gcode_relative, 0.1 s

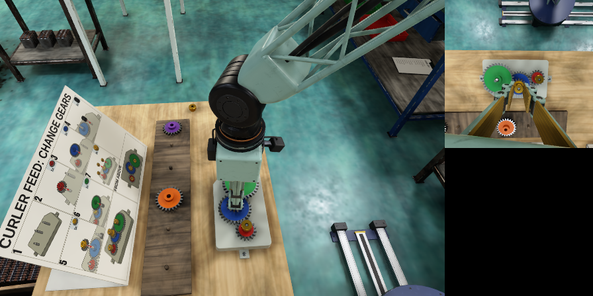R 757 -347 94, 0 0 -100, 13 99 0, 25. Base. Camera 808 -12 719, -3 -62 -78, -100 6 -1

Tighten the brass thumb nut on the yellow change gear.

G91 G1 X-0.1 Y0.3 Z-0.1 A0.1 B0.2 C-0.5 S21.5
